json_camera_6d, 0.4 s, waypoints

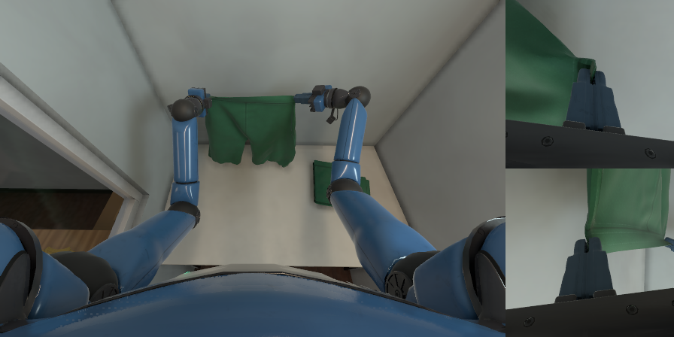R 185 -285 751, -71 -25 66, -56 77 -31, 2. L -190 -291 752, 9 -53 84, 4 -85 -53, 3. Base. Head 0 57. Camera 956, 0 -54 -84
{"right": {"position": [0.185, -0.285, 0.751], "rotation": [0.429, 0.588, 0.685, -0.561, 0.768, -0.308], "gripper": 0.002}, "left": {"position": [-0.190, -0.291, 0.752], "rotation": [-0.996, -0.076, 0.053, 0.037, -0.846, -0.533], "gripper": 0.003}, "base": [0.000, 0.000, 0.000], "head": [-0.001, 0.999]}

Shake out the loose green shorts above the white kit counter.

{"right": {"position": [0.185, -0.202, 0.766], "rotation": [0.564, 0.491, 0.664, -0.430, 0.861, -0.272], "gripper": 0.005}, "left": {"position": [-0.191, -0.207, 0.767], "rotation": [-0.996, -0.068, 0.053, 0.040, -0.914, -0.404], "gripper": 0.002}, "base": [0.000, 0.000, 0.000], "head": [-0.002, 0.999]}
